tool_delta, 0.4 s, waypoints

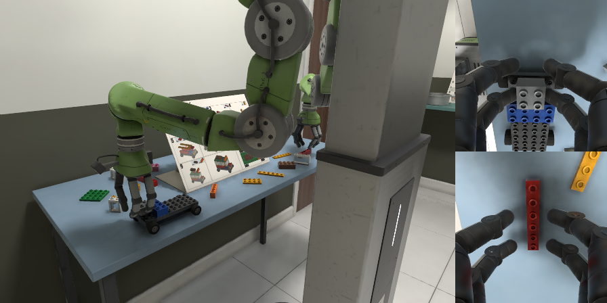R 342 362 1210, 0 100 0, -76 0 65, 32, tips 18 -24 147, 18 24 147, -18 24 146, -18 -24 147. L -222 348 630, -2 100 -2, -69 0 73, 22, tips 18 19 146, 18 -19 146, -18 -20 147, -18 21 147. Base. Camera 413, 0 31 95, 100 0 0

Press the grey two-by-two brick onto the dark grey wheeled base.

R500500500500500500499i500500500m500501500r500500500 L497500503499512500501t500500500i500500500m500536481r500464481 B500500500
